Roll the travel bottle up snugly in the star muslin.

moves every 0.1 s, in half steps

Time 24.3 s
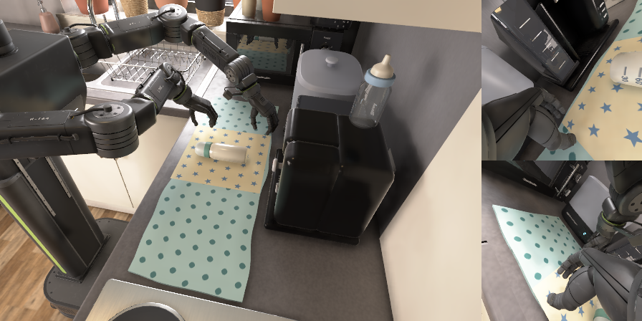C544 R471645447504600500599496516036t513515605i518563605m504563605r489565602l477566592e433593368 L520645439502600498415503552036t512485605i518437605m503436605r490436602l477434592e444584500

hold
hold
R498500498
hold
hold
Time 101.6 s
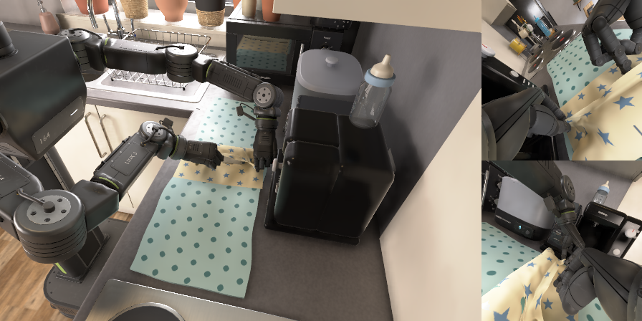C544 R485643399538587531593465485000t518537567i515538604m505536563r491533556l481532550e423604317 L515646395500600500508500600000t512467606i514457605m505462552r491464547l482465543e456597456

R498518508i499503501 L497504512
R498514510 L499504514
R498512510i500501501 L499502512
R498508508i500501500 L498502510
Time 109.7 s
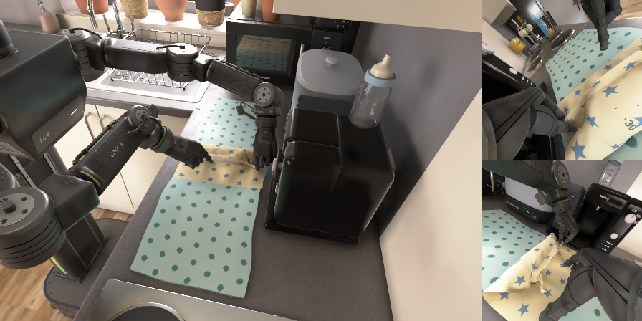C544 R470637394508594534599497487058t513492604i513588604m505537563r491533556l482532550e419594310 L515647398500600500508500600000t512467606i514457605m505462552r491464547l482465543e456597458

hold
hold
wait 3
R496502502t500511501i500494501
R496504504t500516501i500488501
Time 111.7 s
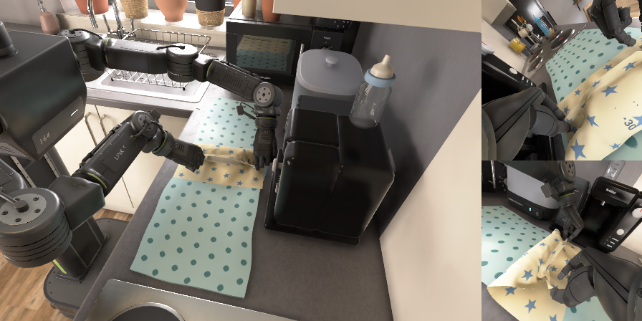C544 R469642396507594534599497487006t513526604i513552605m505536562r491534555l482533550e420597312 L515647398500600500508500600000t512467606i514457605m505462552r491464547l482465543e456598458

hold
R498498500r500500501
hold
hold
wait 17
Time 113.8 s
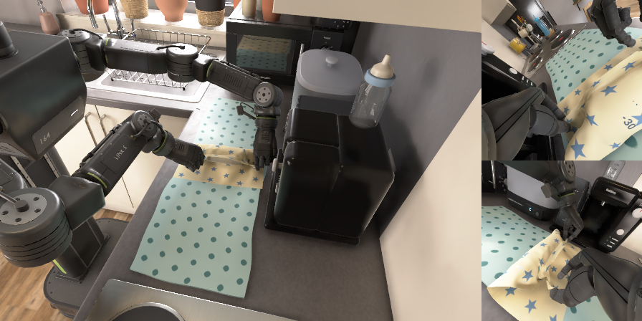C544 R469642396508594534599497487010t513523604i513555606m505537562r492534556l482533550e420596312 L515647398500600500508500600000t512467606i514457605m505462552r491464547l482465543e456598458

hold
hold
hold
hold
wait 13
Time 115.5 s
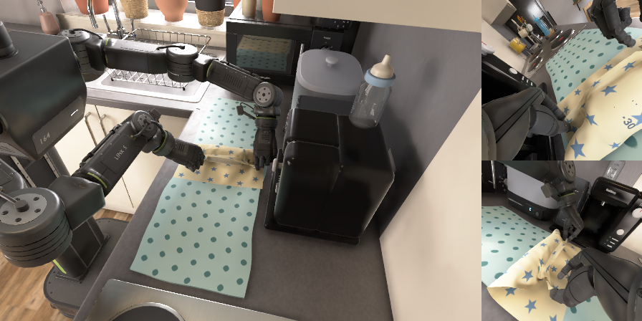C544 R469642396508594534599497487010t513523604i513555606m505537562r492534556l482533550e420596312 L515647398500600500508500600000t512467606i514457605m505462552r491464547l482465543e456598458

hold
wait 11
R498504502
R496508504
R496514506
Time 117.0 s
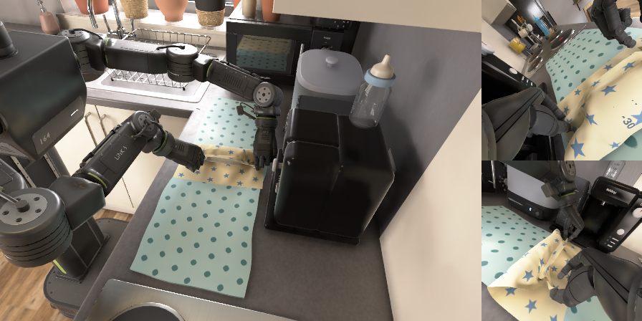C544 R469643396508594534599497487010t513523604i513555606m505537562r492534556l482533550e420597312 L515647398500600500508500600000t512467606i514457605m505462552r491464547l482465543e456598458

R496518506
R496520506
R496520506
R498518506
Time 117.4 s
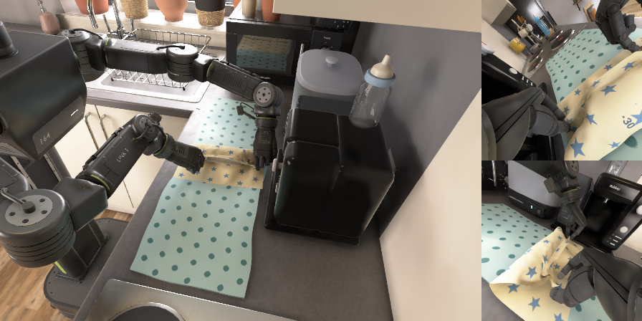C544 R469646397507594534599497487010t513523604i513555606m505537562r492534556l482533550e421599313 L515647398500600500508500600000t512467606i514457605m505462552r491464547l482465543e456598458

R498514506
R498510504
hold
hold
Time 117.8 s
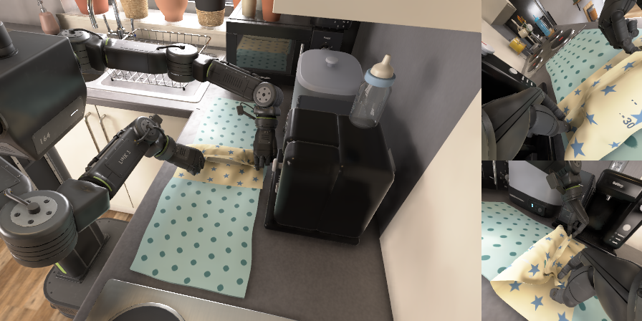C544 R469648398507594534599497487010t513523604i513555606m505537562r492534556l482533550e421600313 L515647398500600500508500600000t512467606i514457605m505462552r491464547l482465543e456598458

hold
hold
hold
hold
R498498502
hold
hold
hold
R498500500
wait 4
Rt500505500i500495500
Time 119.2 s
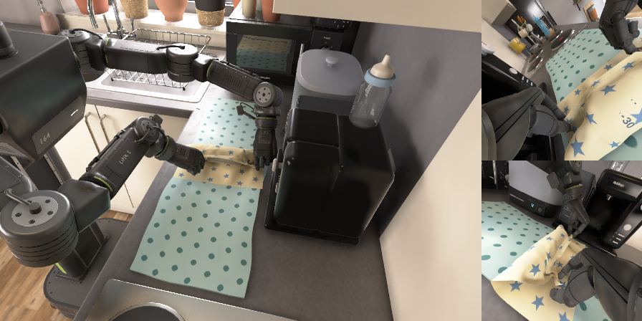C544 R469648398508594534599497487010t513523604i513555606m505537562r492534556l482533550e421600314 L515647398500600500508500600000t512467606i514457605m505462552r491464547l482465543e456598458

hold
Rt500505500i500494500
Rt500505500i501494500
Rt500504500i501494500
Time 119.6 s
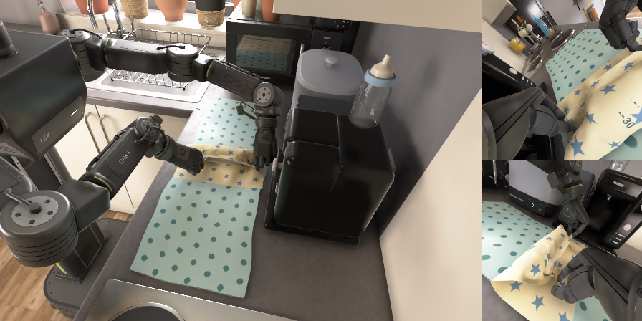C544 R469648398508594534599497487001t513529605i513549606m505537562r492534556l482533550e421600314 L515647398500600500508500600000t512467606i514457605m505462552r491464547l482465543e456598458

Rt500505500i501494499
Rt500505500i501494499
Rt500505500i501495499
Rt500506500
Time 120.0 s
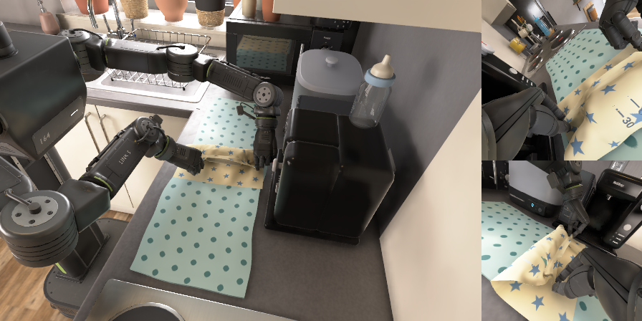C544 R469648398508594534599497487000t513533605i514544606m505537562r492534556l482533550e421600314 L515647398500600500508500600000t512467606i514457605m505462552r491464547l482465543e456598458

Rt500508499i501494498
Rt500508498
Rt501515495i502485494m500500498r500500498l500500499
Rt502521492i503478491m500500497l500500498
